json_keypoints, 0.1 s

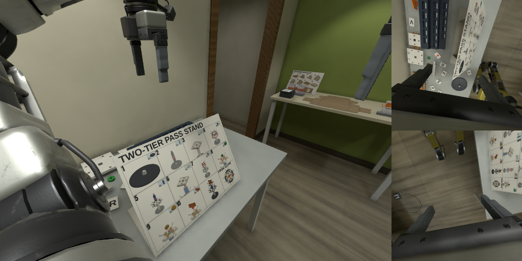R 403 11 1224, 0 0 -100, 0 100 0, 110. L 291 451 1212, 0 0 -100, 0 -100 0, 110. Base. Head 48 29. Camera 100 68 1276, 58 65 -49, 74 -67 0
{"right": {"points": [402.8, 11.2, 1343.8, 402.9, -53.8, 1223.9, 403.0, 76.2, 1223.8]}, "left": {"points": [291.2, 451.2, 1331.6, 291.5, 386.4, 1211.6, 291.5, 516.4, 1211.7]}, "base": [0.0, 0.0, 0.000], "head": [0.840, 0.507]}

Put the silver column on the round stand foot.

{"right": {"points": [403.4, 11.1, 1343.6, 403.4, -53.9, 1223.6, 403.5, 76.1, 1223.6]}, "left": {"points": [291.9, 451.2, 1331.5, 292.0, 386.3, 1211.4, 292.0, 516.3, 1211.6]}, "base": [-41.9, 0.1, 0.013]}
